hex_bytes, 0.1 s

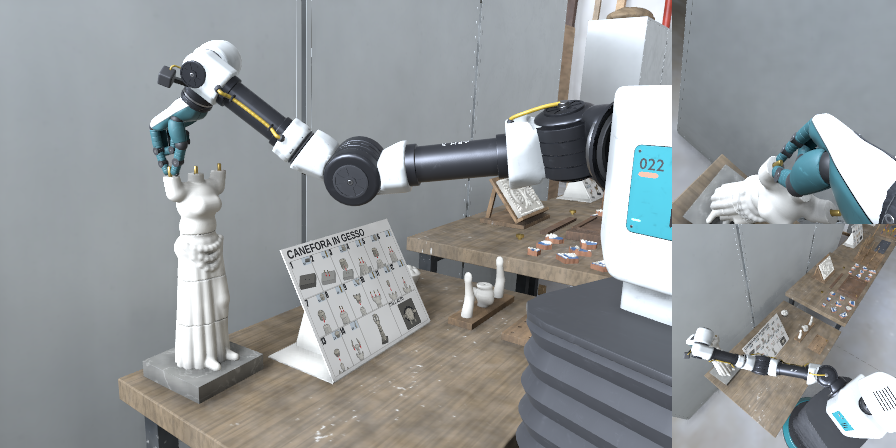R -314 134 1036, -3 100 2, -87 -4 49, 0, tips 15 36 124, 16 55 125, 6 44 67, -10 41 59, -21 40 54. Base. Camera 585, 0 22 97, 100 -1 0

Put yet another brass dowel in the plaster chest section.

7F87FF7EF800800800FC97FF7DE8017FE823801800800800800800800800800800800800800
